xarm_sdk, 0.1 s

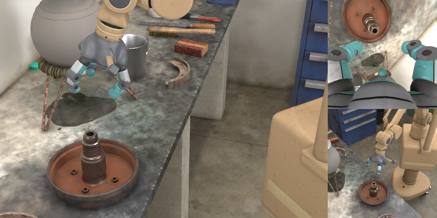R 361 524 286, 16 30 -94, 68 66 32, 79, tips 0 -50 119, 43 25 119, -43 25 120. Camera -555 849 838, 74 -40 -55, -48 -87 -1
arm.set_servo_cartesian([361.4, 524.4, 286.4, 161.0, -5.4, 136.1])
arm.set_gripper_position(508)
arm.move_thumb(0.0, -49.8, 119.1)
arm.move_index(43.5, 25.1, 119.3)
arm.move_middle(-43.5, 25.1, 119.6)

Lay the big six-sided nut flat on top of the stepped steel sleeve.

finish()
